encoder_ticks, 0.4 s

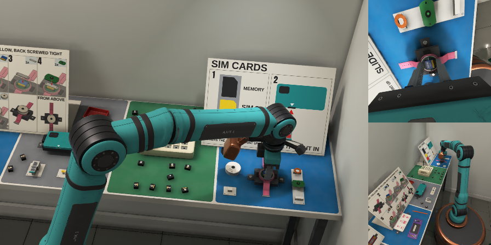R joints 35 14 93 0 73 -150, 654 -420 38, 0 0 -100, -91 -41 0, 32. Camera -457 -722 1312, 63 35 -69, 50 -86 2
2450,2207,3111,2049,2873,344,32

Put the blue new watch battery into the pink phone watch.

2449,2206,3112,2048,2869,345,28
